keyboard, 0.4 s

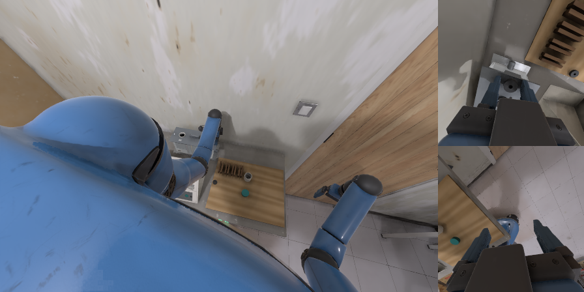R 516 720 180, 0 100 0, 79 0 -62, 94. L -23 782 594, 0 100 1, -6 1 -100, 44. Base. Head 38 55. Camera 936, 0 82 57, 100 0 0

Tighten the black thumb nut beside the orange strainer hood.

L> q27
